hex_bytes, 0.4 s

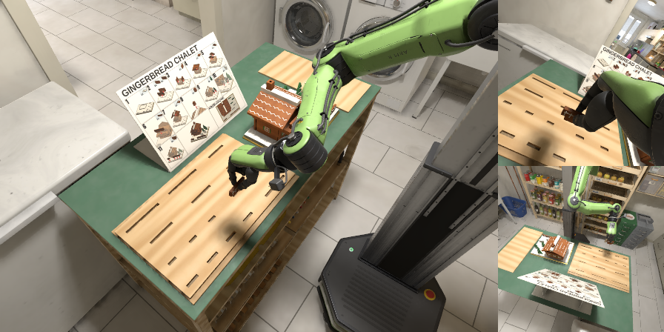R -33 630 448, -25 97 -3, -78 -18 60, 0, tips 16 37 124, 17 55 126, 6 45 62, -10 43 56. Base. Camera 836, -1 78 62, 100 1 0

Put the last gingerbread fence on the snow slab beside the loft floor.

800800800800800800FFF8008008008008008008008008008008008001C58027F7
